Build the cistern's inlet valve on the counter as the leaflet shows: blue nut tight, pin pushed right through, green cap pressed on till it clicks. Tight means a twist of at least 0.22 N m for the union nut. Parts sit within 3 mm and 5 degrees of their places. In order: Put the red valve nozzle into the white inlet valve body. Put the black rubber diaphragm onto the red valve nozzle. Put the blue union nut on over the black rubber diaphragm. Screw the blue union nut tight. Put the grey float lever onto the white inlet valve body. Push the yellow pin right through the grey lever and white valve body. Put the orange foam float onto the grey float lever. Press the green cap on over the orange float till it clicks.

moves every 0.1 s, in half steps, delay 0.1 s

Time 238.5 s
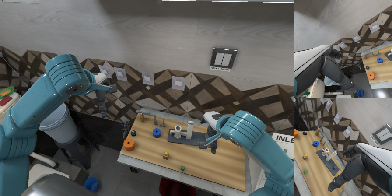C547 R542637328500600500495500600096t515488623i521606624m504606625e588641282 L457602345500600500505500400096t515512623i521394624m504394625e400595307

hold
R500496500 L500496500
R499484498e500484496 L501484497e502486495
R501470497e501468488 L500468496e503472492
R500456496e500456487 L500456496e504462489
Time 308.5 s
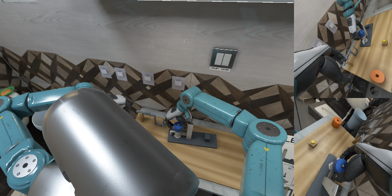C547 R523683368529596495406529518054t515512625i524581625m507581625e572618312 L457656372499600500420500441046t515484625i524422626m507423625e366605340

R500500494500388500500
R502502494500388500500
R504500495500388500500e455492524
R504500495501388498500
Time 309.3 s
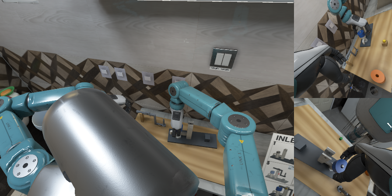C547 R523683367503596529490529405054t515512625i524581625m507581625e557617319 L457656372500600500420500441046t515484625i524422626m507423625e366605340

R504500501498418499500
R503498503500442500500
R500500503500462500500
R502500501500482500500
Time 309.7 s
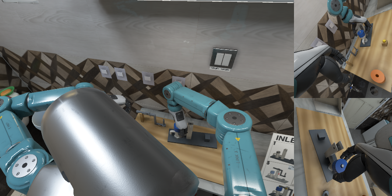C547 R523683368489596527534529410054t515512625i524581625m507581625e555615320 L457656372500600500420500441046t515484625i524422626m507423625e366604340

R500500500500494500500
R500500500
hold
Rt500503500i500497500m500497500
Rt500509500i500491500m500492500
R500500500500502500500t500501500i500499500m500498500
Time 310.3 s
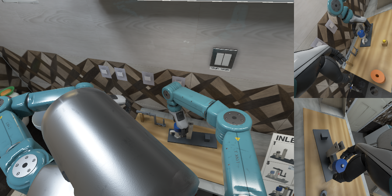C547 R523683368489596527536529411053t515513625i524581625m507581625e555615320 L457656372500600500420500441046t515484625i524422626m507423625e366604340

R500500500501506498500t500506499i499498500m500498500
R500500500500514500500t500509498i499497499m500497499
R497500500500538500500t501515498i499493499m499493499
R496500499500566500500
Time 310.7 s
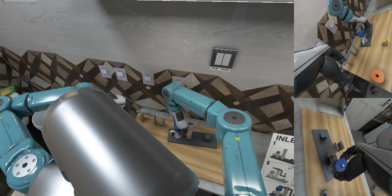C547 R523683368491596528528529409041t515519624i523575625m507576625e555616320 L457656372500600500420500441046t515484625i524422626m507423625e366604340

R496500499500590500500i500494499e510510495
R496502499500606500500t501512498m500494499
R494502500500612500500e529508488
R496500502500614500500t501513498
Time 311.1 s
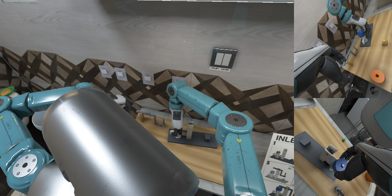C547 R523683368511596527464529411040t515519624i524574625m506574625e558618319 L457656372500600500420500441046t515484625i524422626m507423625e366605340

R496500505500614500500
R496502505502614501500e550500480
R499502504503614500500
R499500504500614500500
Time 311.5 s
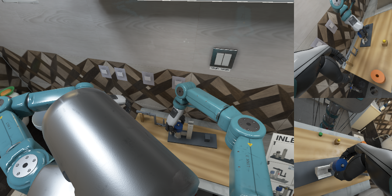C547 R523683368528596510410529468040t514519624i524574625m506574625e568618315 L457656372500600500420500441046t515484625i524422626m507423625e366605340

R500500506500614500500
R502502504500614500500
R502502504500614500500t503513498i499495500e530482484
R505502504500614500500
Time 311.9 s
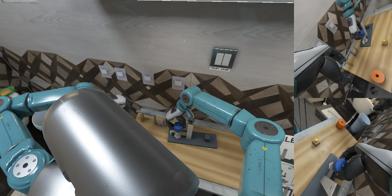C547 R523683368526596486416529546040t514520624i524574625m506575625e576617311 L457656372500600500420500441046t515484625i524422626m507423625e366605340

R505500504500614500500
R504500501500616500500
R504502501500616500500
R506502500500614500500e485498511
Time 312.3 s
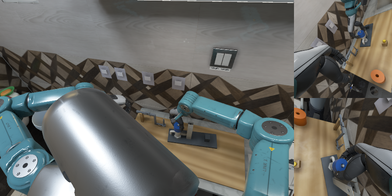C547 R523683368506596472478529593040t515520624i524575625m506575625e577615310 L457656372500600500420500441046t515484625i524422626m507423625e366605340

R504502498498614499500
R504502498498612499500
R504500498500600500500
R503500497500584500500e473506516
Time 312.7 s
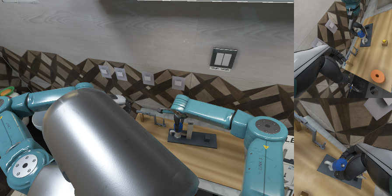C547 R523683368484596476553529580040t515520624i524574626m506575625e572617313 L457656372500600500420500441046t515484625i524422626m507423625e366605340

R501502498497562500500
R501500498497540500500i498494499
R500500500498520499500
hold
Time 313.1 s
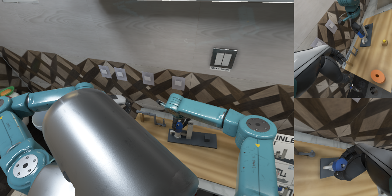C547 R523683368476596484580529552040t515520624i524574626m506575625e569617315 L457656372500600500420500441046t515484625i524422626m507423625e366605340

hold
R500500500499500502500t502509498i500495499m500496499
R500500500499498502500t500503500i500498500m500499500
R500502500499490502500t500499500i500501500m500501500
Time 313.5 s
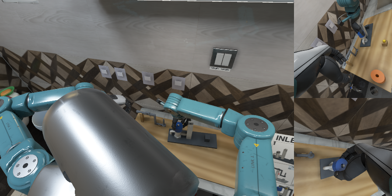C547 R523683368476596484581529552040t515519624i524574625m506575625e569617315 L457656372500600500420500441046t515484625i524422626m507423625e366605340

R500502503499476502500t500499500i500502500m500502500
R499502504500452500500t500499500i500502500m500502500
R497500503500426500500t500498500i500502500m500502500
R497500503500406500500t499494500i500505500m500505500e530486484
